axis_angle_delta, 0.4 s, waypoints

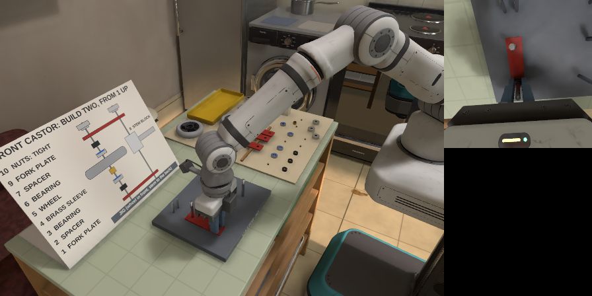R 413 559 834, 0 0 -100, 10 -100 0, 15. Camera 87 975 1453, 48 -65 -59, -81 -59 -1

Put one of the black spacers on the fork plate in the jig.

position: 0.1 0.0 0.0; rotation: 0.44 0.89 -0.10 0.2; gripper: 2.7
